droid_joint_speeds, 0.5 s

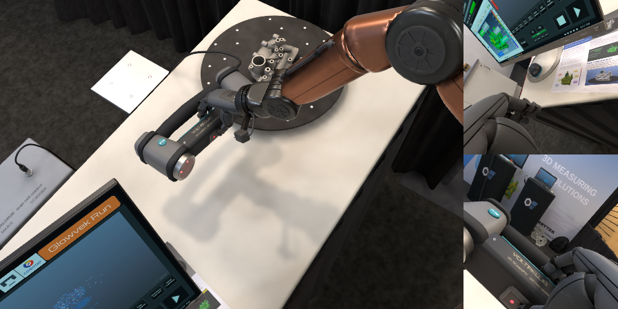R joints 51 43 1 90 -26 -18 24, 480 -605 936, 36 4 -93, 63 -75 21, 33, tips 12 15 104, 16 61 105, 3 61 105, -11 60 103. L joints -40 58 -10 120 57 -33 -27, 426 -58 912, 0 0 -100, -100 0 0, 81, tips 13 10 103, 18 -89 104, 3 -89 105, -11 -90 102. Torso joints 195. Camera 450 -96 1715, 0 -48 -88, -99 15 -8

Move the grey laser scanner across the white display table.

[0.46, -0.47, 0.10, 0.73, -0.42, -0.33, 0.10, 0.78, 0.003, 0.001, -0.001, 0.003, 0.011, 0.007, 0.000, 0.000, 0.000, 0.000, 0.000, 0.000, 0.00, 0.00, 0.00, 0.00, 0.00, 0.00, 0.00, 0.00, 0.000, 0.000, 0.000, 0.000, 0.000, 0.000, 0.000, 0.000, 0.000, 0.000, 0.000, 0.000, 0.000]
